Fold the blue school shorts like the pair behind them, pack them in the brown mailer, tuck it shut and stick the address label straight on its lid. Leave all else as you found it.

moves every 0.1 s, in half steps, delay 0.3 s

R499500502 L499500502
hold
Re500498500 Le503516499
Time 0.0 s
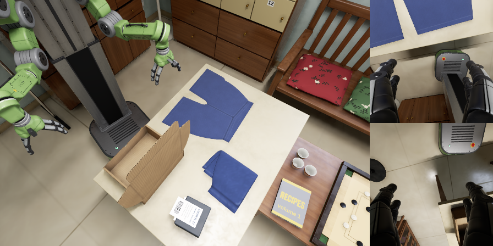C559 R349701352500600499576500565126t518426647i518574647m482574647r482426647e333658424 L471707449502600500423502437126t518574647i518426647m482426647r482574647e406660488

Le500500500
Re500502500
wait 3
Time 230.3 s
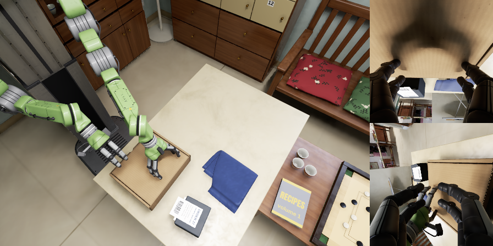C559 R432700327563562453450579536024t518480647i518520647m482521646r482480647e320670381 L476727333533590473562502579116t516565647i518433646m482437647r482563647e414650412

L530484482495500493500t501501500i500500499m500499500r500501500
L533488477493500492500i500499500
L532492474494500490500r500501500
L530496473494500490500
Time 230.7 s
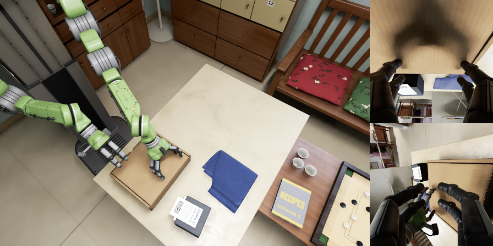C559 R433700327563562453450579536024t518480647i518520647m482521646r482480647e320670381 L480725332534590473562500579111t518563647i518437647m482437647r482563647e416649411

L533498472493500492500
L535502473493500492500
L532508478495500493500
L525514484495500493500
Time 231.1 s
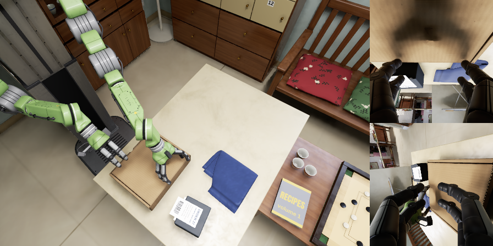C559 R432700327563562453450579536024t518480647i518520647m482521646r482480647e320670381 L487724326540586469562500579113t519564647i518435647m482436647r482564647e419647407

L516524491
L509532496496500495500
L502528501
L494520506
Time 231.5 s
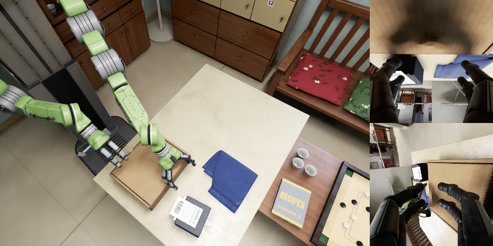C559 R433700327563562453450579536024t518480647i518520647m482521646r482480647e320670381 L494726321544583466562500579113t519564647i518435647m482436647r482564647e424643401

L489506508501500503500
L487500511503500504500
L484498514504500505500
L482498517504500505500
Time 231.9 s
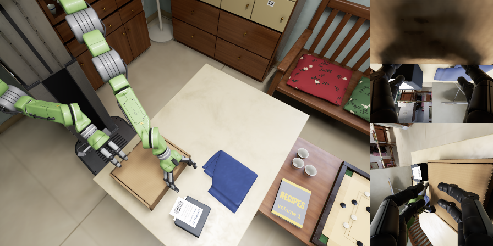C559 R433700327563562453450579536024t518480647i518520647m482521646r482480647e320670381 L494732321545582465562500579113t519564647i518436647m482436647r482564647e427641397

L480498517503500506500i500501500
L480498517505500507500i500501500
L481498515505500507500i500500499
L480498517506502506500i500500499
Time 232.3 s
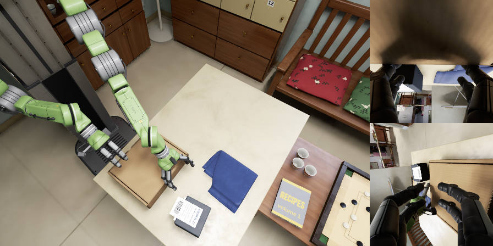C559 R432700327563562453450579536024t518480647i518520647m482521646r482480647e320670381 L491732323542585468561500579113t519564647i518436647m482436647r482564647e425642399

L480498517504502505500
L478498516503500506500
L478498516505500507500i500499500
L482498513505500507500
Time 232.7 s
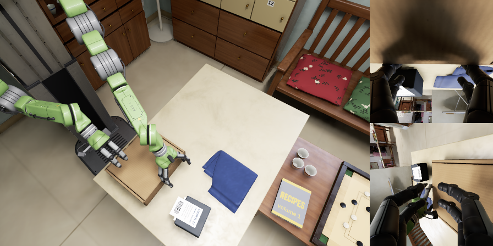C559 R433700327563562453450579536024t518480647i518520647m482521646r482480647e320670381 L487732326538588471562500579112t519564647i518437646m482436647r482564647e423644402

L485500510504500505500
L490500506
L494500506502500501500
hold
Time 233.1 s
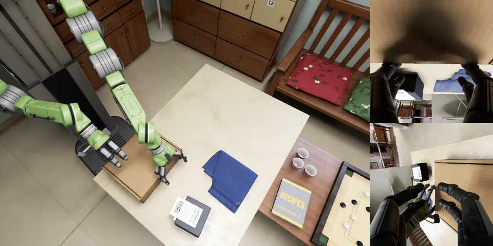C559 R432700327563562453450579536024t518480647i518520647m482521646r482480647e320670381 L483732329533590473562500579113t519564647i518436646m482436647r482564647e422644404

hold
Lt499500499
L499496502
R500498500 L503484499
R503500499499500497500 L508466498
R505500498 L510444507
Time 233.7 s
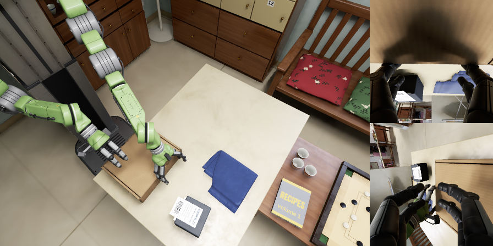C559 R432700327563562453450579536024t518480647i518520647m482521646r482480647e320670381 L483732329533591474561500579113t519564647i518435646m482436647r482564647e421644404

R508498498 L508430520
R513496498 L507434533
R517496498498498499500 L512444545498500499500
R521498495 L517456561498500499500
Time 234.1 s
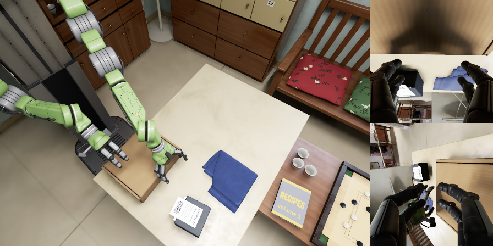C559 R433701326564561453451579536024t518480647i518520647m482521646r482480647e320670381 L484726329533591474562500579113t518564646i518436646m482436647r482564647e421643405

R522500493499498497500 L521460572498500499500
R524498493 L521464579498500499500
R524498493499500497500 L520466581497500496500
R529494493497498496500 L519466580
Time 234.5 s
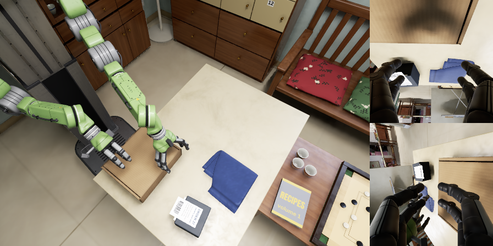C559 R437700325564560453451580535024t518480647i518520647m482521646r482480647e324670380 L487714338533590473562501579113t518564646i518436646m482436647r482564647e418644415

R532496492497498496500 L518466577499502497500
R533496488497498496500 L514468575
R535498489497498496500 L513472575500502500500
R537498490497498496500 L511472574498502499500
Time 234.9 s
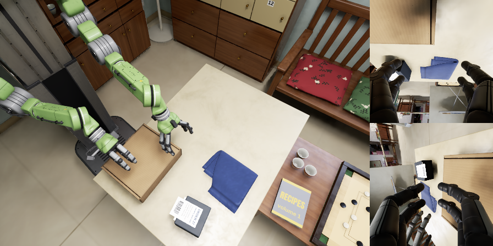C559 R443700323566559453452581534024t518480647i518520647m482521646r482480647e328670378 L491707355535589471562501578113t518564646i518436646m482436647r482564647e414646427

R540496489497498496500 L510472575499502497500
R541496488497498496500 L509474577501502498500
R541498488497498496500 L512474576501504498500
R541498486497498496500 L512476576
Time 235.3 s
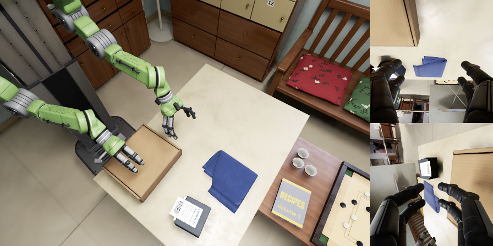C559 R451700321568556453454583532024t518480647i518520647m482521646r482480647e335670376 L494700370535589470564501577113t518564646i518436646m482436647r482564647e410647436

R543496487497498496500 L512478576498502499500
R543496487497498496500 L509476577498504499500
R543494487497498496500 L507474576
R544496485497498496500 L505474575501504498500
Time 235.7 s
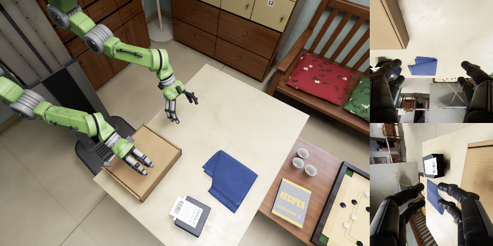C559 R460699318570554453456584530024t518480647i518520647m482521646r482480647e343668373 L496695386536588469565501576113t518564646i518436646m482436647r482564647e406647443

R544496485497498496500e525490491 L505474575e493504517
R546496486497498496500e545482483 L504476574500504500500
R546496486497498496500 L501478571
R538494488497498496500 L500482556500502500500
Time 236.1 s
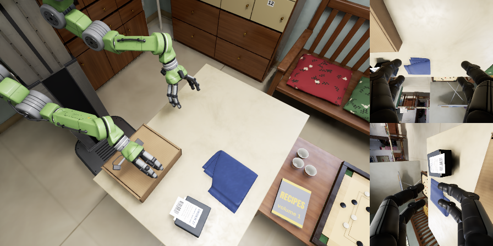C559 R470699315572551453457586528024t518480647i518520647m482521646r482480647e352666370 L498690402535587467567501574113t518564646i518436646m482436647r482564647e403646448

R521500491499498497500e517490493 L497492539e499508506
R509498496 L499494520
hold
L497496501
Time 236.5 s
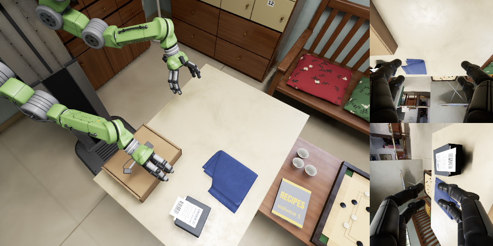C559 R480698312574548453459588525024t518480647i518520647m482521646r482480647e360662367 L499686416535587465569501572113t518564646i518436646m482436647r482564647e401646451

L496498500
hold
hold
R496496498 L496498498
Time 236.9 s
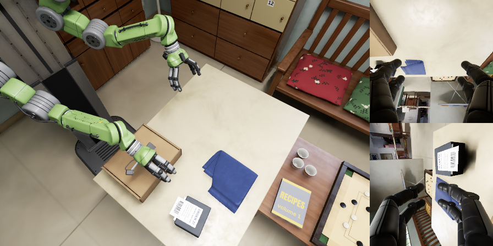C559 R481698311575548453460588525024t518480647i518520647m482521646r482480647e362662367 L499685419535587466569501572113t518564646i518436646m482436647r482564647e401647451

hold
L496498498
R496498500
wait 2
B501496502
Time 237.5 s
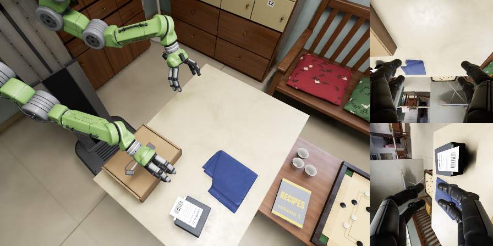C559 R481698311575548453459588525024t518480647i518520647m482521646r482480647e362662367 L499686418535587466569501572113t518564646i518436646m482436647r482564647e401647451

B505486506
B511471512
B517458517
B520449521
B521447522
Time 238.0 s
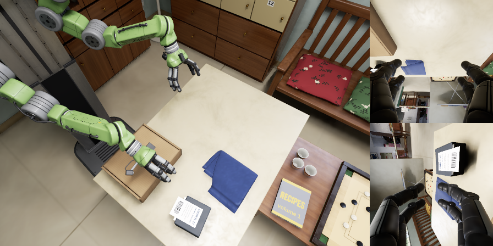C559 R481698311575548454459588524024t518480647i518520647m482521646r482480647e361662365 L498686418535587466568502573113t518564646i518436646m482436647r482564647e400647450

B519450521
B516459517
B510473512
B504488505
